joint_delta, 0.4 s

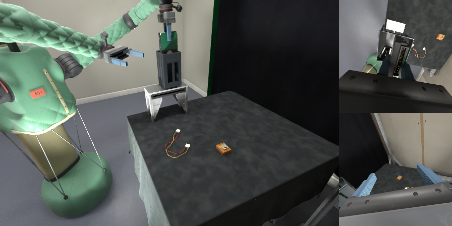R joints 126 14 -105 122 -139 99 -62, 692 120 1157, 98 -9 -15, -10 -99 -8, 110. L joints 134 52 -112 92 115 -103 83, 754 382 1209, 1 1 -100, 71 -70 0, 26. Torso joints 505. Camera 1125 -499 1325, -34 78 -53, 93 37 -5

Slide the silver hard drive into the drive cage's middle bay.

R500500500501500500500500 L482518482538483539510474
